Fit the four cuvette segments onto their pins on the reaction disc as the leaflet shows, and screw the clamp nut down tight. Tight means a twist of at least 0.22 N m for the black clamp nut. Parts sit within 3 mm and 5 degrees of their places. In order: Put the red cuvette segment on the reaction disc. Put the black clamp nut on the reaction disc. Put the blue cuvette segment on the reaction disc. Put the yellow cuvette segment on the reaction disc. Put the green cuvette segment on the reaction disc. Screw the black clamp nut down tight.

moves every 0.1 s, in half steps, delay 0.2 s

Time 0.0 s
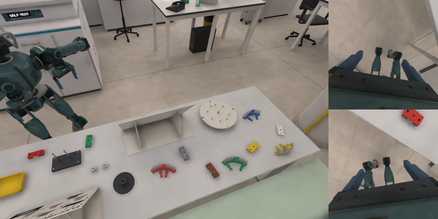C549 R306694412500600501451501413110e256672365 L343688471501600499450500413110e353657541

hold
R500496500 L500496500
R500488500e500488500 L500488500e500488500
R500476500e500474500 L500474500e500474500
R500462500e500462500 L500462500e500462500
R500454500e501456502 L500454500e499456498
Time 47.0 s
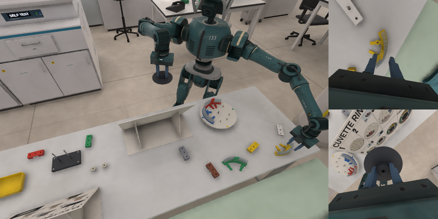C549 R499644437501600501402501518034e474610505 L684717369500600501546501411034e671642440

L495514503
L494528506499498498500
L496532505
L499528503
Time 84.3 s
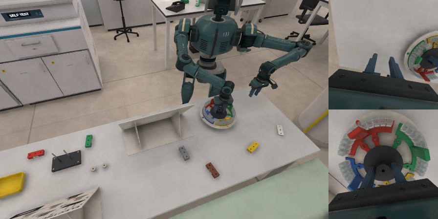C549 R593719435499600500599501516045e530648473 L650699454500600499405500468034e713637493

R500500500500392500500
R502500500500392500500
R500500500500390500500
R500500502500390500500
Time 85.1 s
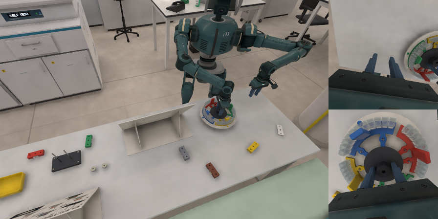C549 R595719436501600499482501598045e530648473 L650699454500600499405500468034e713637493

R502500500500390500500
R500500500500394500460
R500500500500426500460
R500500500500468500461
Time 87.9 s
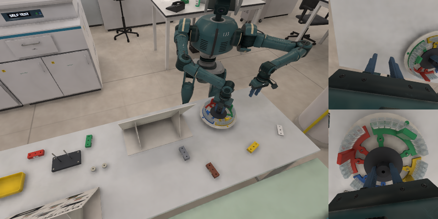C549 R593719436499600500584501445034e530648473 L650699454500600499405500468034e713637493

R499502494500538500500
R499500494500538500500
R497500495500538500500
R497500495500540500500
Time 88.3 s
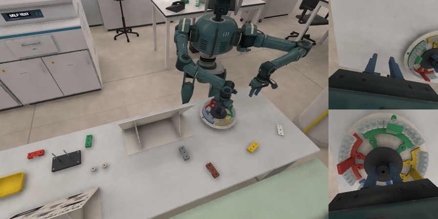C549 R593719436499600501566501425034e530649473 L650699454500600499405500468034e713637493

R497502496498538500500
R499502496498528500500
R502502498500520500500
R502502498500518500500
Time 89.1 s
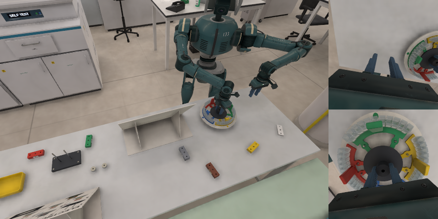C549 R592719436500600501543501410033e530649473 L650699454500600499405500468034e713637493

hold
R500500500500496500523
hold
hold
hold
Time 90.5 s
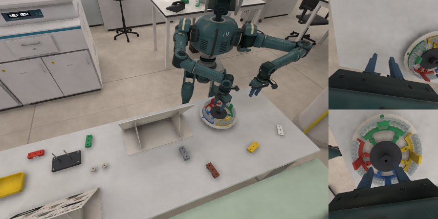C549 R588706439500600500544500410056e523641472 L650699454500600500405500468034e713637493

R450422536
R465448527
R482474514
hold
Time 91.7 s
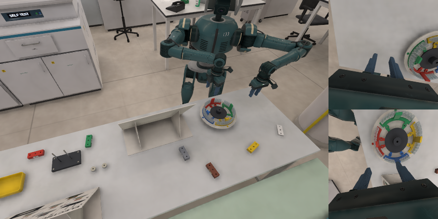C549 R574682448500600500544500410070e506628477 L650699454500600499405500468034e713637493

hold
hold
hold
hold
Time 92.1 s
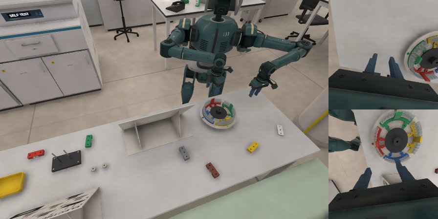C549 R574682448500600500544501410070e506628477 L650699454500600499405500468034e713637493

done
